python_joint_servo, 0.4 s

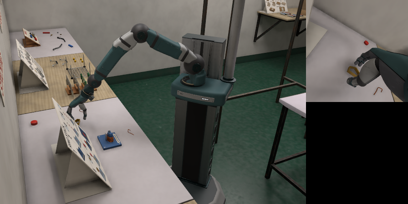R joints 58 53 89 5 8, 419 -536 44, 4 9 -100, 44 -90 -6, 51, tips 15 14 125, 21 77 125, 4 83 125. Torso joints 705. Base. Camera 1541 435 916, -80 -37 -47, -42 91 2
arm.servo_j([1.010, 0.923, 1.552, 0.079, 0.133])
arm.gripper.move(0.051)
arm.move_thumb(0.015, 0.014, 0.125)
arm.move_index(0.021, 0.077, 0.125)
arm.move_middle(0.004, 0.083, 0.125)
torso.move(0.705)
base.move(0.000, 0.000, 0.000)

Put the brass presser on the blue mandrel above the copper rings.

arm.servo_j([1.012, 0.940, 1.561, -0.008, 0.102])
arm.gripper.move(0.048)
arm.move_thumb(0.014, 0.015, 0.125)
arm.move_index(0.021, 0.078, 0.125)
arm.move_middle(0.004, 0.078, 0.125)
